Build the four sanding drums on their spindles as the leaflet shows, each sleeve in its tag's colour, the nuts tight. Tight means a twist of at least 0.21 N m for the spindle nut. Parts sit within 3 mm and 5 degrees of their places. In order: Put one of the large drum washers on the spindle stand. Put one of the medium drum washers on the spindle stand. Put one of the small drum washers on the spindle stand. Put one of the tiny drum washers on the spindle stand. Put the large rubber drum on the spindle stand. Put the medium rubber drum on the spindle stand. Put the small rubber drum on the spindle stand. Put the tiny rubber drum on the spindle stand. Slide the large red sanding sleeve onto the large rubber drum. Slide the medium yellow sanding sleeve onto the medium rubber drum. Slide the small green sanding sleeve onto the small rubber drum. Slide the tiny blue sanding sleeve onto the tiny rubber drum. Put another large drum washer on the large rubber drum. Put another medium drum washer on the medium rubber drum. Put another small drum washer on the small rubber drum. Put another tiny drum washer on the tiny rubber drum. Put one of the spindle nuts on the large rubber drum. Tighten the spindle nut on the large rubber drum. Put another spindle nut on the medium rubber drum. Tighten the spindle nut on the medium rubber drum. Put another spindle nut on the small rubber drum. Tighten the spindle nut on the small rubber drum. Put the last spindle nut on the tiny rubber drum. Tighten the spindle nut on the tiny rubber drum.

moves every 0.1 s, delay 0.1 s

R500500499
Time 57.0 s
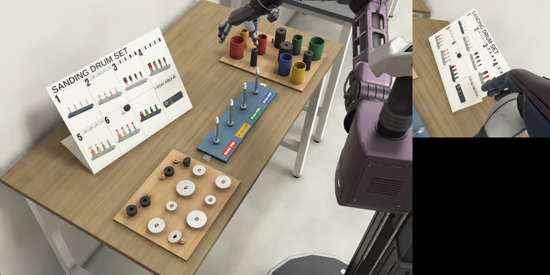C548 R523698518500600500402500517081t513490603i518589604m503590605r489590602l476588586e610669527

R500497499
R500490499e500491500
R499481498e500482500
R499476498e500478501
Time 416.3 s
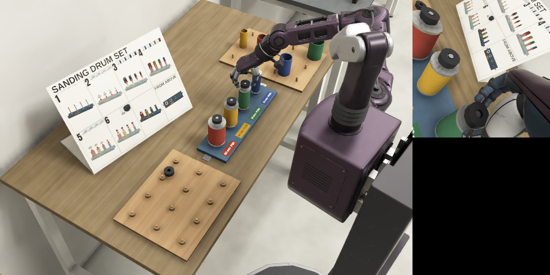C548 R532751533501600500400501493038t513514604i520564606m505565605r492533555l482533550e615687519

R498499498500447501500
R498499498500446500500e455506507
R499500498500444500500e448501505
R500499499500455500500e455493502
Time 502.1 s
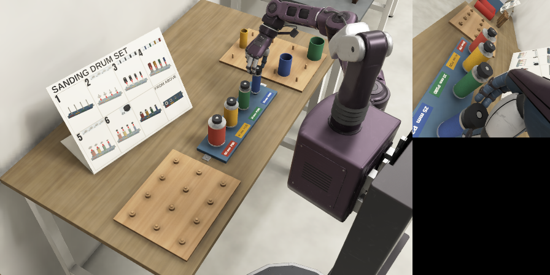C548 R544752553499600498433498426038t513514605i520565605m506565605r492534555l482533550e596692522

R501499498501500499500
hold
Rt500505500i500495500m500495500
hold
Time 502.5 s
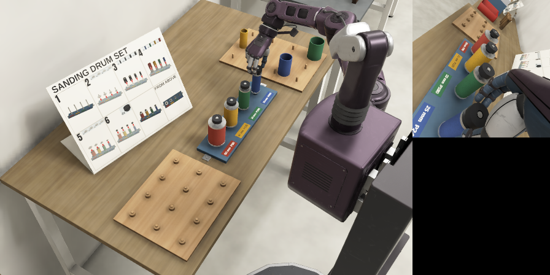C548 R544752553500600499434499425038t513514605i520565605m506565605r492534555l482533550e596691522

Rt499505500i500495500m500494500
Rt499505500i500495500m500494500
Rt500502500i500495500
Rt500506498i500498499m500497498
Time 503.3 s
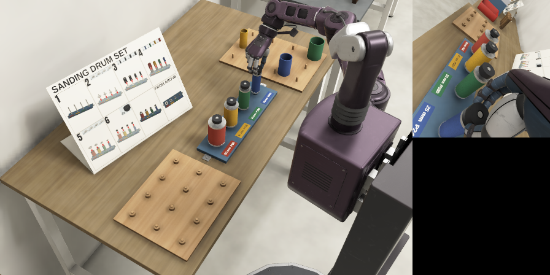C548 R544752553500600499433499426025t513521604i520558605m505558605r492534554l482533548e596691522

R500498499500547499500t500513497i499494499m500492498r500500498
R501499499500557499500t500514497r500500498l501500498
R501499499501557500500t500516496i499492498m500491497r500500498l500500498
R500499499501549501500t501518495i499491498m500489497r500500498e532487490
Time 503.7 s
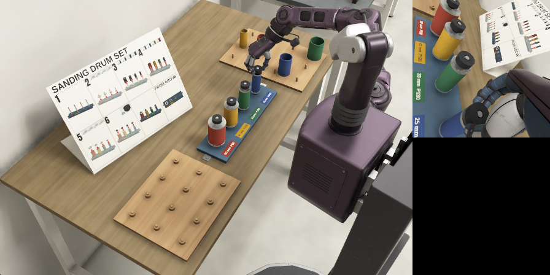C548 R544752553501600499402501479025t513521604i520558605m505559605r492533551l483533546e611688520

R500499499500541501500t501519494i499490497m499488496r500500498l500500498
R500499499500537500500m499488496r500500498l500501498e514494495
R500500499500536500500r500501498
R501499499500537500500t502519494i498491498e508507498
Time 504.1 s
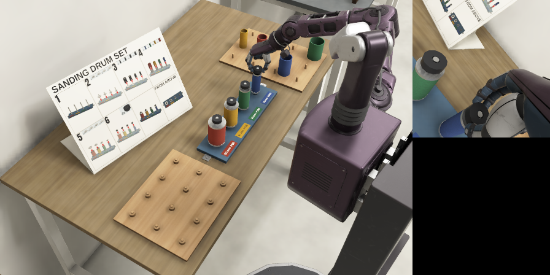C548 R544752552500600499407501536024t513521604i521558605m505559605r492533549l482534544e620684517

R501499499500538500500e504512500
R501500499500544499500
R501499499500552499500
R501499500500558499500i499489497r500501499l500501500
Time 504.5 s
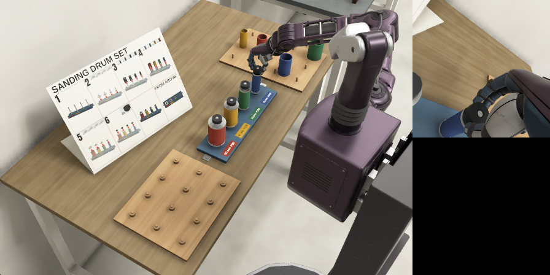C548 R544752552500600498441501581024t514522604i520558605m505559605r492534548l482534543e621687517

R501499499500559499500
R500500499500557499500e455491509
R500501498500553499500e446472506
R501499498500541499500t499519494i498491497r499501499e451468502
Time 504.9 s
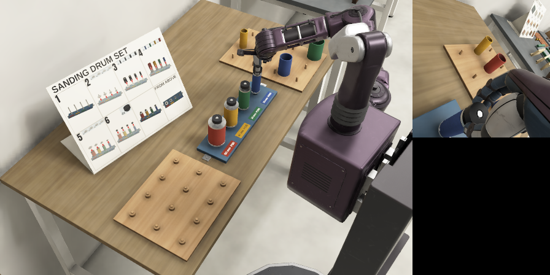C548 R544752553499600498516502599024t514521604i521557605m505558605r492535547l482535543e607686520

R502498499500522499500t499517495i498492498m500490497
R502498499500507499500t499515496i498493498m500491497
Rt500517495i499492498
R502499498t501520494i499491498m499490496
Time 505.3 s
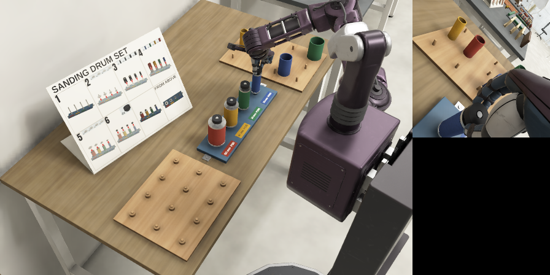C548 R544752553500600499544501590025t513520604i520557605m506558605r491536547l482535543e595678521

Rt500515496i499493499m499492498
Rt500505499i499498499m500497499
Rt500499500i500501500m500501500
Rt500497500i500503500m500503500
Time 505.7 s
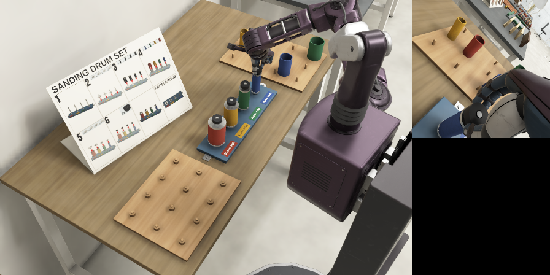C548 R544752553500600499544501590026t514520605i520558605m505559605r491536547l482535543e594678521

Rt499495500i500505500m500505500
Rt498494500i499507500m500506500r500499503l500499501
R499499499i499504500m500504500l500498504
Rt499498500i500502500r500499506l500499503
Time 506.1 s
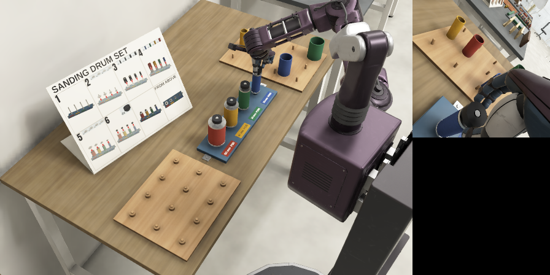C548 R544752553500600499544501590037t513514605i520564605m505564605r491535548l482534544e595678521

R499499499500496500500r500499503
R500499499500477501500t500501500r500500502l500500501
R500500498500457501500r500500502l500500501
R501500497500446501500e551516495
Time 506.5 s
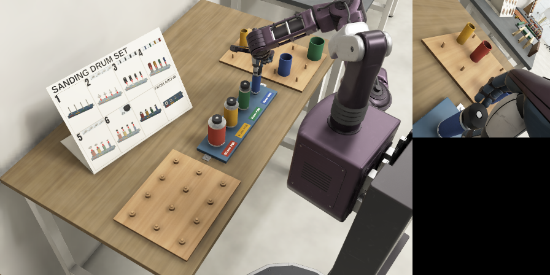C548 R544752553500600499525501597039t513513605i520565605m505565605r491534552l481534547e597678521

R501499498500443501500l501500501e553524492
R501499499501444501500r500500502l501500501
R500499499501445501500
R499499499500450501500l500500501
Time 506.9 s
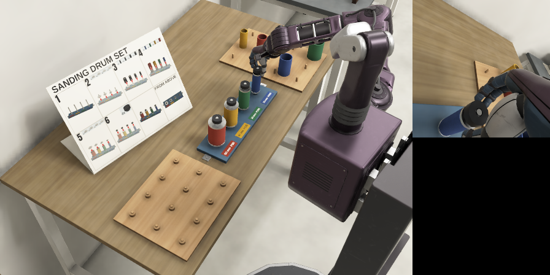C548 R544752552501600498450502586039t513514605i520565605m505565605r491534554l482533548e616685518

R499498499500457502500l500500501
R500498500500460502500l500500501
R500499500500461502500
R499499500501462501500
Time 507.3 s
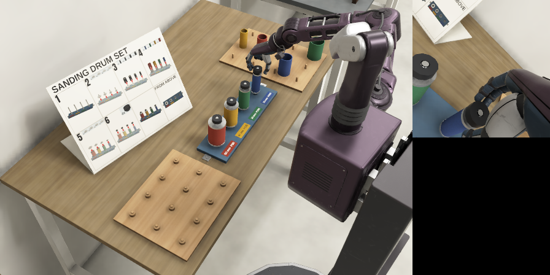C548 R544752552500600498409501542039t513514605i520565605m505565605r491534555l482533549e622686516

R499499499501461501500l500500501
R499499499500455500500
R499499498500448501500
R498499498500443501500l501499500
